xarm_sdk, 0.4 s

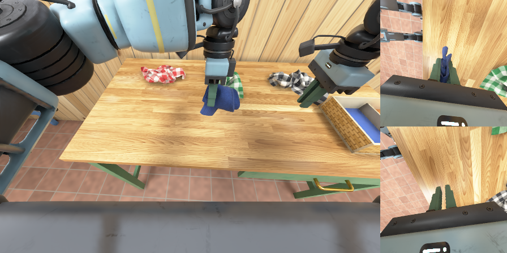R 477 -334 982, 0 0 -100, 99 -11 0, 10. L 486 -62 978, -20 0 -98, 97 -12 -20, 14. Base. Head 0 55. Camera 205 0 1242, 57 0 -82, 0 -100 0
right.set_servo_cartesian([477.2, -333.7, 981.8, -179.9, 0.2, 83.9])
right.set_gripper_position(77)
left.set_servo_cartesian([486.1, -62.2, 977.7, -168.4, 1.7, 83.2])
left.set_gripper_position(108)
base.move(0.0, 0.0, 0.0)
head.move(0.1, 55.0)

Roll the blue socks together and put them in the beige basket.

right.set_servo_cartesian([477.3, -333.9, 981.6, -179.9, 0.2, 83.9])
left.set_servo_cartesian([483.0, -73.1, 983.6, -170.0, 0.3, 84.9])
left.set_gripper_position(76)
base.move(0.0, -0.1, 0.0)
